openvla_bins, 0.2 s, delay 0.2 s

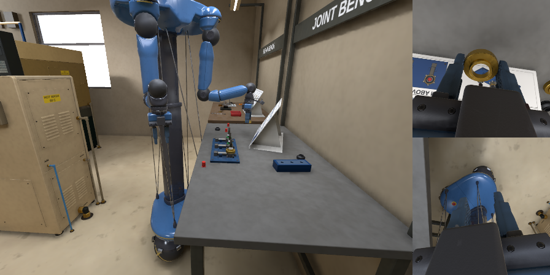R -198 13 841, 0 95 31, -94 10 -32, 38. L 300 -123 1365, 0 95 32, 39 -29 87, 49. Base. Camera 424, 0 -95 -31

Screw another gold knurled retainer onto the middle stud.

128 128 128 128 128 128 103 115 137 95 129 154 137 107 128 128 128
